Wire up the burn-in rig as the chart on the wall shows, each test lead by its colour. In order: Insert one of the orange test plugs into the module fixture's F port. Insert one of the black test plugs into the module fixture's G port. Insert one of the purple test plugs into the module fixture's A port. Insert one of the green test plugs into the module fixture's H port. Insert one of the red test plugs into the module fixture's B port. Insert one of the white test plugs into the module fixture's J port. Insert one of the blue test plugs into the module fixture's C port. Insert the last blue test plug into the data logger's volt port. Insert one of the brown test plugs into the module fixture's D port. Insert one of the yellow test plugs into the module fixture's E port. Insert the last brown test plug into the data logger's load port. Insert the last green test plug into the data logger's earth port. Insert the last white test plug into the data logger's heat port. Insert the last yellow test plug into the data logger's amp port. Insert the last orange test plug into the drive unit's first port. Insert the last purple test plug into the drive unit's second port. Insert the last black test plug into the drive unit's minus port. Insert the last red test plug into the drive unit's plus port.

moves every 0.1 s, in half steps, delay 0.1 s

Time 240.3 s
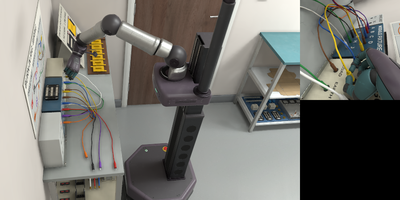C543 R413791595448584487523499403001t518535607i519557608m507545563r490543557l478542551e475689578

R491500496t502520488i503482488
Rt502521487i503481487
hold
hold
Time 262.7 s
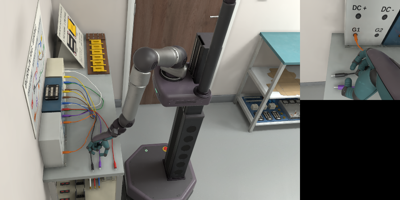C543 R471809472494586450401503516011t518529607i518565608m507544574r490540566l478540559e516678500

R535544494499452504500
R528552497499460504500
R518542498501472503500
hold
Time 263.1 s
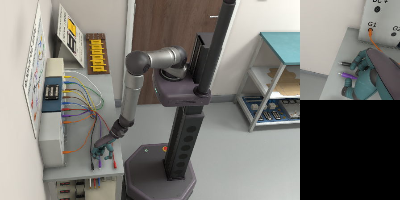C543 R477816471505587450400500491011t518529607i518565608m507544574r490540566l478540559e509684501

hold
hold
hold
hold
R490514501500502500500t500502499i500498499
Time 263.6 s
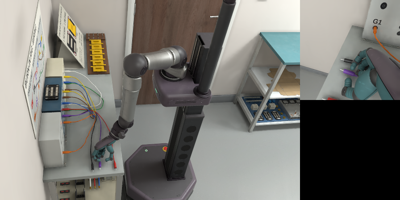C543 R477818471507587451401500486011t518529607i518565608m507544574r490540566l478540559e507688501

R478530500500504500500t500507497i501493497m500500498r500500498l501500499
R478540500t500503499i500497499m499500500r500500499l501500500
R483540501t500508497i501493497m500500498r500500498l501500499
R492526502t500499501i500500501m500500501r500500501l500500501
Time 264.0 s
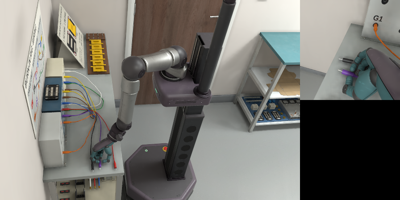C543 R475822471506587451401500488004t518533605i518561606m506544573r490540565l479540558e505691501

Rt501504499i501495499m500500498r500500498l500500499
R501504503t500495503i499504503m500500502r500500501l500499501
Ri499505503
Rt499495503i499506503r499500502l500500501
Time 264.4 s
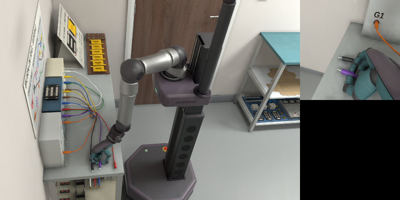C543 R474825471506587450401500488003t518534605i519559606m506544573r490540565l479539559e504694501

Rt499495502
Ri499505502
R503504502t498496502
Rt498498502i499501502e507506493
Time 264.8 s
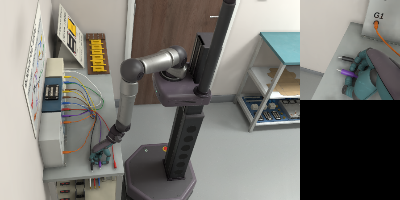C543 R474825471506587450401500488007t518531606i518562607m506544574r490540566l479539559e504694501

Rt499503501i500496501
R503504502500500500500
Rt500504500i501495500
R503506502t499504500i500495500
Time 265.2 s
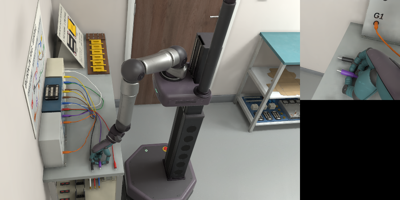C543 R474824471506587450401500488004t518533607i518559608m506544574r490540566l479539559e505694500

Ri500495500
Rt499501499i500498499
Rt500505497i501494497m500500497r500500498l500500498
Rt500509495i502491495r500500497l501500497
